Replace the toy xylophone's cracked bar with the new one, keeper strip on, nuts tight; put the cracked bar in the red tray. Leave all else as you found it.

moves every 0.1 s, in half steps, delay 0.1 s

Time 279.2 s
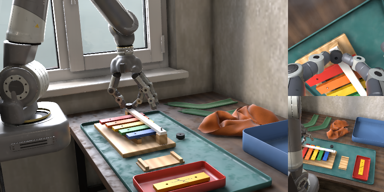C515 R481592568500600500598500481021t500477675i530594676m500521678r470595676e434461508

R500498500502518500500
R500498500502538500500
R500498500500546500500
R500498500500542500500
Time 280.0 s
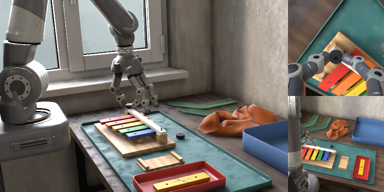C515 R481592568500600500586500449021t500477675i530594676m500521678r470595676e433461508

R500498500500538500500
R500498500500546500500
R500498500500542500500
R500498500500526500500
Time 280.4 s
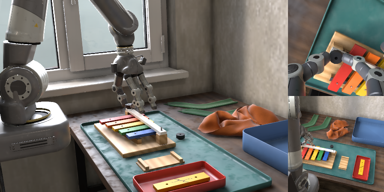C515 R481592568500600500566500425021t500477675i530594676m500521678r470595676e432461509

hold
hold
R500498500500518500500
R500498500500538500500
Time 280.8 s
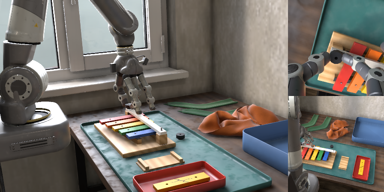C515 R481592568500600500559500419021t500477675i530594676m500521678r470595676e432461509

R500498498500546500500
R500498498502542500500
R500498500502526500500
hold
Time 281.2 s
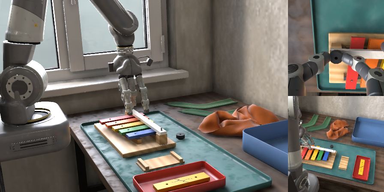C515 R481592568500600501534500406021t500477675i530594676m500521678r470595676e432461509

hold
R500498500500520500500
R500498500500538500500
R500498500500544500500
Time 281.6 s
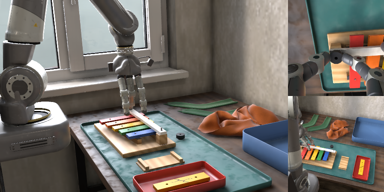C515 R481592568500600500523500403021t500477675i530594676m500521678r470595676e432461509

R500498500500542500500
R500498500500526500500
hold
R500498500500502500500
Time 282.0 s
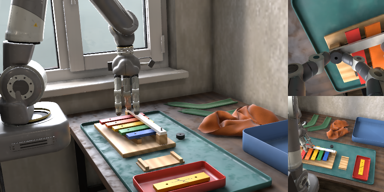C515 R481592568500600500499500400021t500477675i530594676m500521678r470595676e431461510

hold
hold
R500498498500514500500
R500498498500530500500
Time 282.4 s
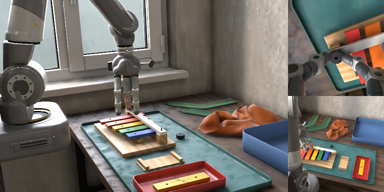C515 R481592568500600500495500400021t500477675i530594676m500521678r470595676e431461510

R500498500500534500500
R500498500500532500500
R500498498502520500500
hold
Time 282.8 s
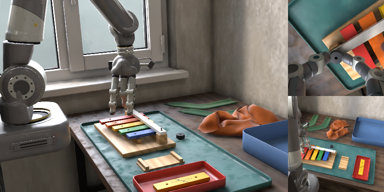C515 R481592568500600500474500403021t500477675i530594676m500521678r470595676e431461510

R500498500500502500500
R500498500
hold
R500498500500502500500
R500498500500516500500
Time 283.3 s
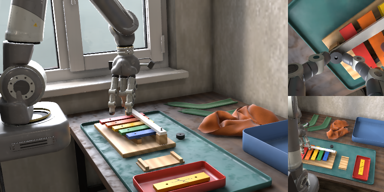C515 R481592568500600500473500404021t500477675i530594676m500521678r470595676e431461510

R500496500500528500500
R500498500500534500500
R500498500500534500500
R500498500502520500500
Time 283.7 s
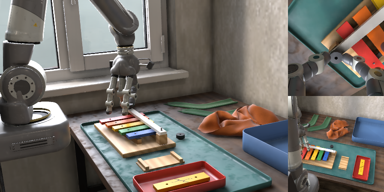C515 R481592568500600500454500411021t500477675i530594676m500521678r470595676e431461511

hold
R500496500500502500500
hold
hold
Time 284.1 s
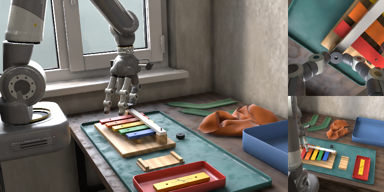C515 R481592568500600500450500414021t500477675i530594676m500521678r470595676e431461511

R498498500500514500500
R498498500500524500500
R500498498500528500500
R500496498500528500500e500500494
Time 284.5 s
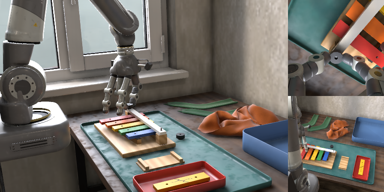C515 R481592568500600500440500420021t500477675i530594676m500521678r470595676e431461511

R500496498500518500500
R500498498
hold
hold
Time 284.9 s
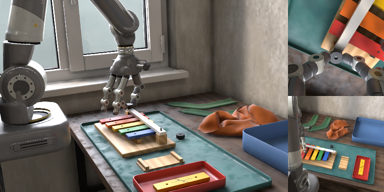C515 R481592568500600500433500426021t500477676i530594676m500521678r470595676e431461510

hold
R498498498500510500500
R498498498500516500500
R498498498500516500500e489498507
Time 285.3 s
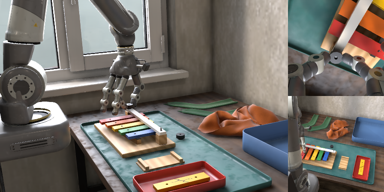C515 R481592568500600500430500429021t500477676i530594676m500521678r470595676e431461510

R498500498500512500500e485498513
R498500498500510500500e483498513
R500498498500510500500
R500498498500510500500e487500509
